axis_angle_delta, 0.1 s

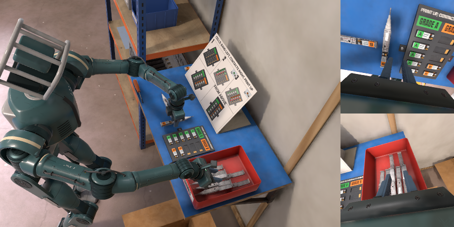R 752 -57 116, 66 36 -66, 48 -88 0, 34. L 531 215 63, 0 0 -100, 49 -87 1, 26. Base. Camera 614 -767 1378, -7 61 -79, 98 18 6

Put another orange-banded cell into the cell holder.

right position: -1.9 1.2 0.2; rotation: 0.00 0.00 1.00 4.5; gripper: 3.1
left position: -0.3 0.8 -0.1; rotation: 0.00 0.03 1.00 8.2; gripper: 3.0
base: 0.0 0.0 0.0
